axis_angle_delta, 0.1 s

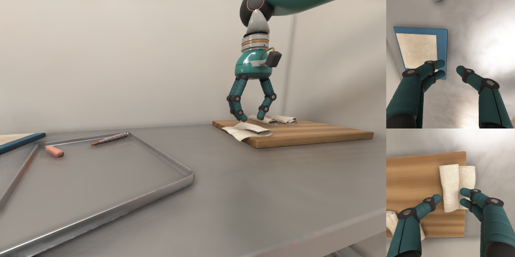R 505 -288 914, 0 -3 -100, 11 99 -3, 36, tips 0 -27 146, 12 26 147, -12 26 146. L 507 308 936, 19 0 -98, -98 1 -19, 21, tips 0 20 145, 12 -19 146, -12 -18 147. Base. Head -18 12. Camera 184 -29 959, 93 -30 -21, -31 -95 0

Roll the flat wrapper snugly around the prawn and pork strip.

right position: -0.1 -0.6 -0.6; rotation: 0.95 -0.01 0.32 1.3; gripper: 3.6; thumb: 0.0 0.0 0.0; index: 0.0 0.0 0.0; middle: 0.0 0.0 0.0
left position: 0.0 0.0 0.0; gripper: 2.2; thumb: 0.0 0.0 0.0; index: 0.0 0.0 0.0; middle: 0.0 0.0 0.0
base: 0.0 0.0 0.0
